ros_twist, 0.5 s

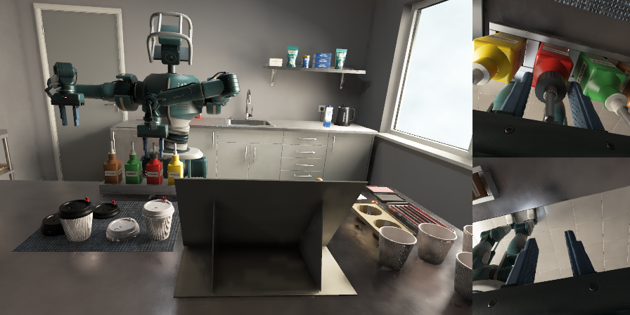R 278 -379 262, 0 0 -100, 1 -100 0, 36. L 369 -21 161, 0 1 -100, 1 -100 0, 47. Base. Camera 1460 233 467, -96 7 -27, 6 100 5

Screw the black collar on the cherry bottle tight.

right_twist: {linear: {x: 0.000, y: 0.000, z: 0.000}, angular: {x: 0.00, y: 0.00, z: 0.00}}
right_gripper: {position: 0.036}
left_twist: {linear: {x: 0.000, y: 0.000, z: 0.000}, angular: {x: -0.01, y: 0.00, z: 0.06}}
left_gripper: {position: 0.007}
cmd_vel: {linear: {x: 0.000, y: 0.000}, angular: {z: 0.000}}
